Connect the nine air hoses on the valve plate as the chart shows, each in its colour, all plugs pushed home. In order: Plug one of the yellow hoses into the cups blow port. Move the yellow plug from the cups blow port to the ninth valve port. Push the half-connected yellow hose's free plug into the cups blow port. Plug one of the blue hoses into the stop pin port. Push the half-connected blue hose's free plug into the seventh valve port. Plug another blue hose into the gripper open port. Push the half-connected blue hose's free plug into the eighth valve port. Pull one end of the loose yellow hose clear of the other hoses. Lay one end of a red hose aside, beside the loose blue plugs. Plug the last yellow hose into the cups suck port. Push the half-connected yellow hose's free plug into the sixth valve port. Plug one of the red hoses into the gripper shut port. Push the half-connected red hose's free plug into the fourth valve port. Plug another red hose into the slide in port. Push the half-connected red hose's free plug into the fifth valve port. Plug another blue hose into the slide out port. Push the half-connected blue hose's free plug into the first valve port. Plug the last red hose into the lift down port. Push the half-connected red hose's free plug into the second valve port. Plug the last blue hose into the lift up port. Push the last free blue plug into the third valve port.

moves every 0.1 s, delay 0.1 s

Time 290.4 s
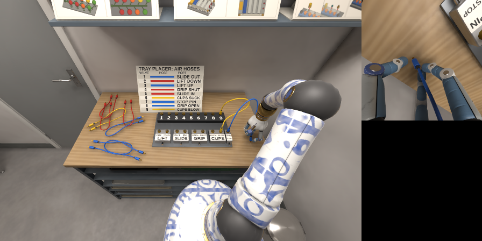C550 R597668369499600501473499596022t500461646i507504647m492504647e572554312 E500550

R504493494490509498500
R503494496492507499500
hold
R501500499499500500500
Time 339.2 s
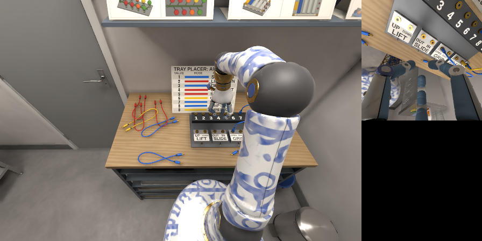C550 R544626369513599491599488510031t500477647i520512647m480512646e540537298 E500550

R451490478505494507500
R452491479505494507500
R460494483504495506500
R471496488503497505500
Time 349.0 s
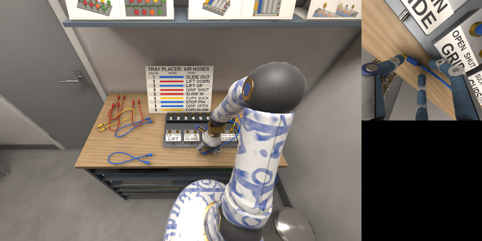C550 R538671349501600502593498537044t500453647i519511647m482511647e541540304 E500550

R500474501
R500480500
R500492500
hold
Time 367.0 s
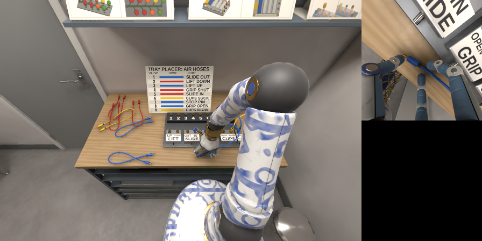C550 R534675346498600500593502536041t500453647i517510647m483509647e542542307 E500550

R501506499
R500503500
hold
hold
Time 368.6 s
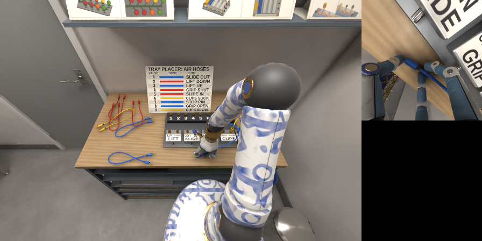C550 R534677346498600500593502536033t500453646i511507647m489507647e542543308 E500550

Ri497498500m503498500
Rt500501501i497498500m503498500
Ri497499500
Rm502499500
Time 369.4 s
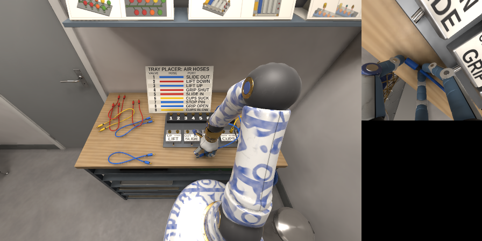C550 R534677346498600500593502536027t500454646i508505647m493504647e542542308 E500550

R502499500496501512500t500500499
R504498501494502518500
R504497501493503520500t500499501
R503496501494503521500
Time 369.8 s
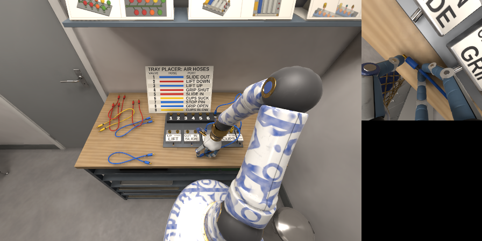C550 R534676345477597493591524533026t500454646i508504647m493504647e558546309 E500550

R503497501494503521500
R504498502494503521500
R503499501494503522500
R503500501494504522500
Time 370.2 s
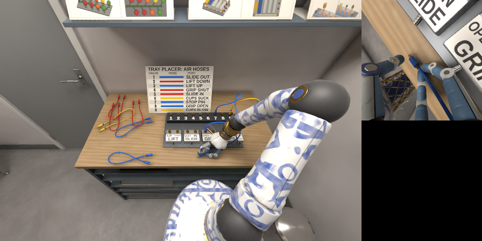C550 R535675346450585486581552526027t500453646i508504647m493504647e577555309 E500550

R503501501494504521500
R502501501496503516500
hold
R500500500
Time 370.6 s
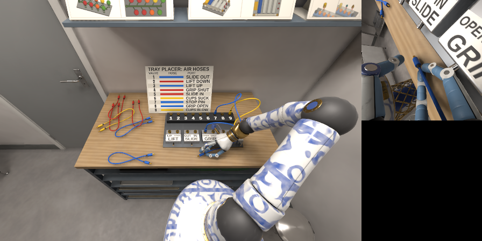C550 R535675346432571484569570519027t500453646i508504647m493504647e588565309 E500550

R500500500500500501500
hold
hold
hold
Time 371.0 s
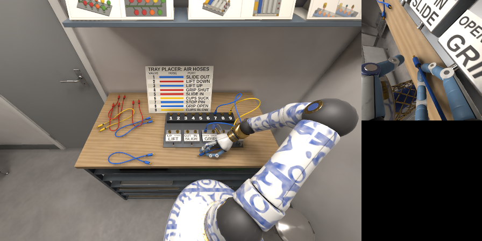C550 R536675346431571484568571519027t500453646i508504647m493504647e589565309 E500550

Rt500508501
Rt500504503
Rt500504503
Rt500505503
Rt500506502
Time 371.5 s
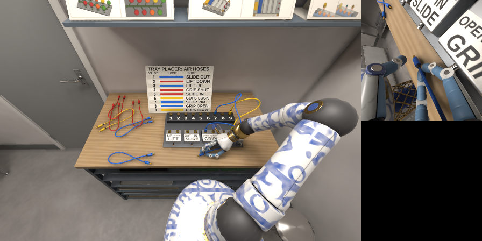C550 R536675346431571484568571519023t500458650i508504647m493504647e588565309 E500550

Rt500508501
Rt500509500
Rt500510500
Rt500510499
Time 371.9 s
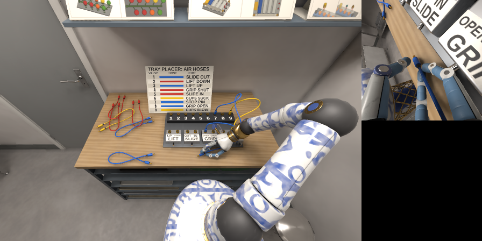C550 R536675346431571484568571519016t500469650i508504647m493504647e588565309 E500550

Rt500511499
Rt500511498
Rt500511498
Rt500511497
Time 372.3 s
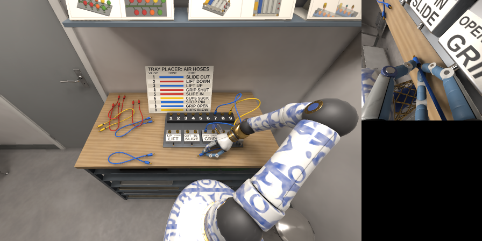C550 R536675346431571484568571519007t500482649i508504647m493504647e588565309 E500550

hold
Rt500509497
Rt500512496
Rt500512495
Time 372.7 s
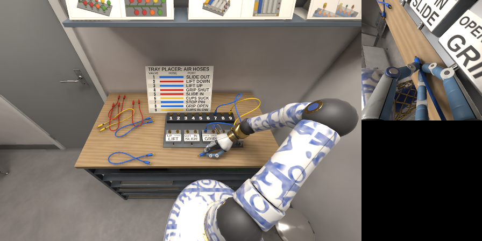C550 R536675346431571484568571519005t500488648i507506647m493506647e588565309 E500550

Rt500514494i500497500
Rt500514492i500494499m501496498
Ri500491499m502494498
Rt500511492i498490498m503491496
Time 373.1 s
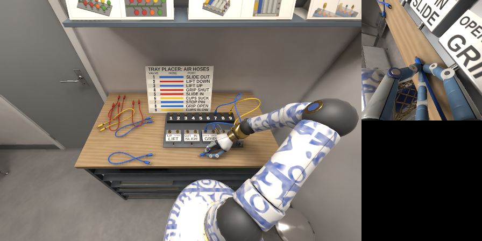C550 R536675346431571484568571519004t500491647i508507647m492507647e588565309 E500550

R500498500500500498500t500510493m504489495
R498489500502500491500i496489497m505489495
R495479499504500484500
R493474498505500481500
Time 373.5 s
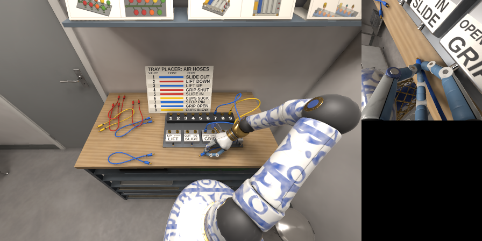C550 R535671346440579486576562521001t500495643i510498647m490500646e581556306 E500550

R493474498505500480500t500494504i497507499m504505500
R493476498504500480500i499509500
R492478498504500482500t500494504i497507499
R500501500500500501500i496502499m503502500
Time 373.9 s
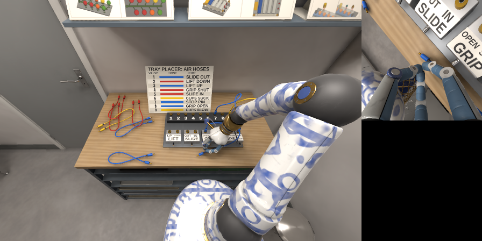C550 R533661345464593492590536524003t500490647i509505647m493505647e561540298 E500550

Ri498499499m500499500
hold
hold
hold
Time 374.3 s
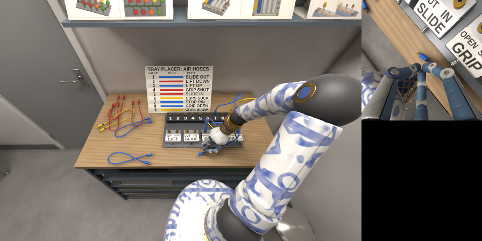C550 R534663346458590491587543523002t500490647i507505647m492504647e566543300 E500550

R501499500500500499500
R499492500501500494500
R495486499502500489500
R495488499
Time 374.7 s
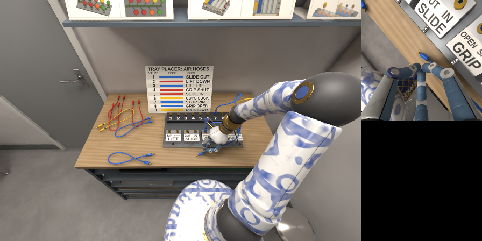C550 R533661345465593492590535524002t500490647i507504647m492504647e560540297 E500550

R498495500501500497500
hold
hold
Rt500495499i504502500m496503500
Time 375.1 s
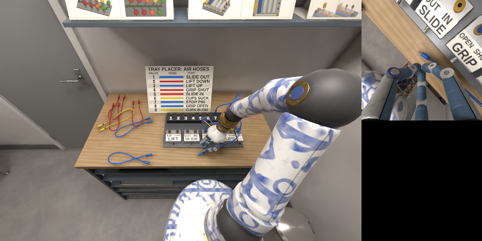C550 R532659345468594493591533524002t500490647i507504647m492504647e558539296 E500550

hold
Rt500495499i504502500
Rt500494499i504502500m496502500
Rt500493500i504502500m496502500
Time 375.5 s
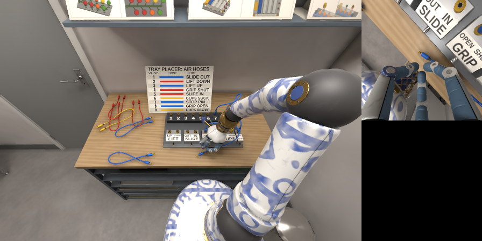C550 R532659345468594493591533524012t500484646i511507647m489507647e558539296 E500550

Rt500492500i505503500m496502499
Rt500491501m496502500
Rt500490501
Rt500489501
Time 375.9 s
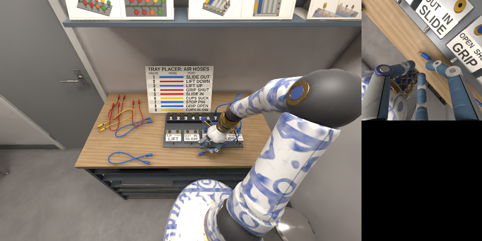C550 R532659345468594493591533524026t500473646i516509647m484509646e558539296 E500550

Rt500490501
Rt500490500
Rt500490500
R500501500500499498500t500490500
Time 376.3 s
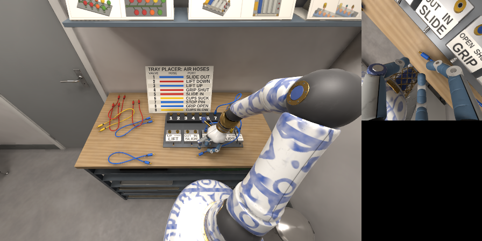C550 R532659345468594493591533524035t500461647i516509647m484509647e558539296 E500550

R501503500501499492500t500492500
R500506500503499485500
R499510501505498481500
R499515503505498482500
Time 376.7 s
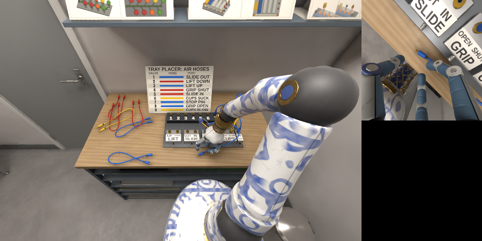C550 R533662346485599496595515527040t500453647i516509647m484509647e550537297 E500550

R499526504504499487500
R500534503502499493500
R501525501
hold
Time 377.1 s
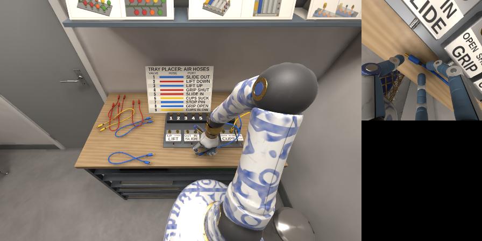C550 R533673347497600499596503529041t500453647i516509647m484509647e545541305 E500550

hold
hold
R500501500
R499506502501496499500
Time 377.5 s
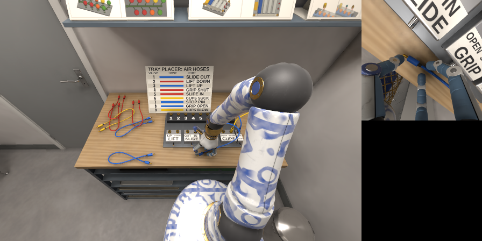C550 R533673347497600499596503529041t500453647i516509647m484509647e545541306 E500550

R499510503501493499500
R499509503
R501506501500498500500
R500503500
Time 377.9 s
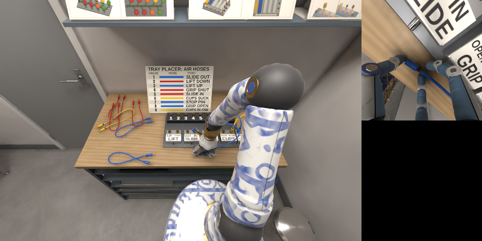C550 R533677348498600500594502535041t500453647i516509647m484509647e545543309 E500550

R500502500t500501499
R500501500
Rt500502500
hold
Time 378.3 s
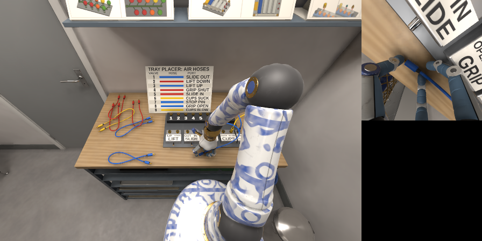C550 R533677348498600500594502535040t500453646i516509647m484509647e545544309 E500550

Rt500501501
R501500500t500501501
Rt500501501
Rt500500501i497498501m503498501
Ri497498500m503498500
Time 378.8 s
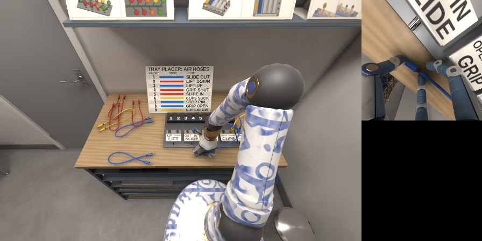C550 R533677348498600500594502535040t500453647i516509647m484509647e545544309 E500550

Rt500500499i497498500m503498500
Ri497498500m503498500
Rt500501498i497498500m503498500
Ri497498500m503498500
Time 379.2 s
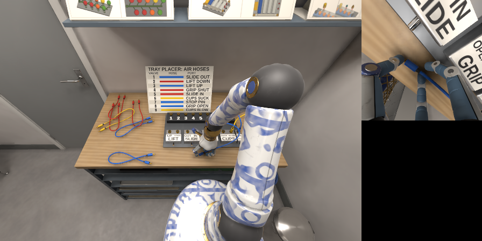C550 R533677348498600500594502535035t500453646i512507647m487507647e545544309 E500550

Rt500502500i497498500m503499500
Rt500502501i497498500m504499500
Rt500502502i496498499
Rt500502502m504499500
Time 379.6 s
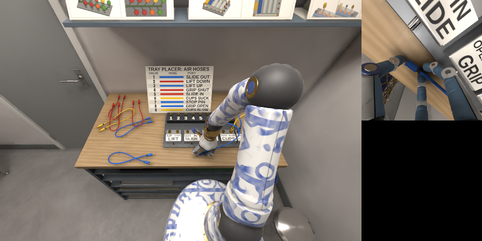C550 R533677348498600500594502535029t500454646i509505647m491506647e545544309 E500550

Rt500501502m503498499
Rm501498499
Rt500499500i499500500
Rt500499499
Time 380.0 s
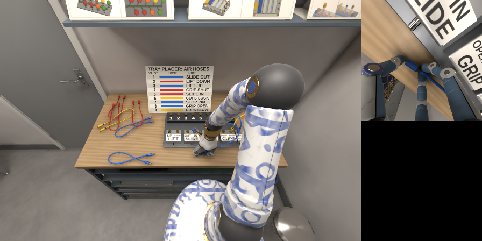C550 R533677348498600500594502535026t500454648i507504646m492504647e545543309 E500550

Rt500497498
Rt500497498m501500500
R499496499500499501500t500498497
R497488498499497503500t500500498
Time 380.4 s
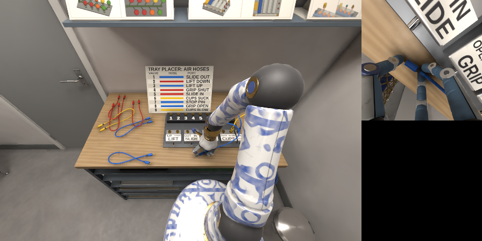C550 R533677348497600500593503536028t500451645i507504647m492504647e546543309 E500550

R495483497497496506500t500502500
R493482497496497509500t500502502
R494485498497499509500
R497492499498500505500
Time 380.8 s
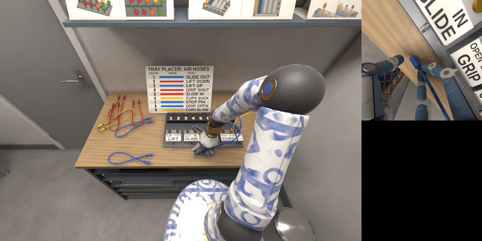C550 R530670346487599496591513539027t500453646i507504647m493504647e551541304 E500550

hold
hold
hold
R500500500
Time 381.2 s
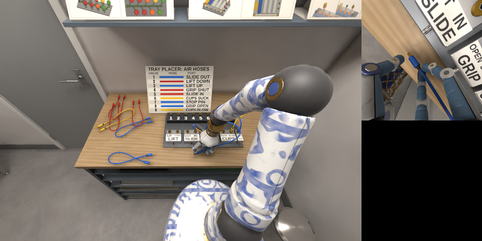C550 R530669346486599495591515539027t500453646i507504647m493504647e552541304 E500550

hold
hold
R501500500498502505500
R501499500496504512500
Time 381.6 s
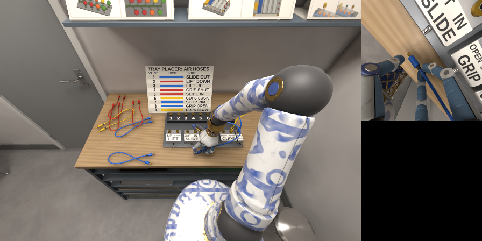C550 R530669346483598494591518538027t500453646i507504647m493504647e554542304 E500550

R502499501495505517500
R502500501494505519500
R502501501494504519500
R502501501494502519500
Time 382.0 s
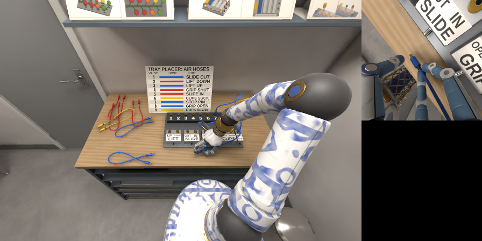C550 R530669346459590488586543529027t500453646i507504647m493504647e569548306 E500550

R502500501494501519500
R502500501494501519500e539530505
R502500501496500513500
R501500500498500506500
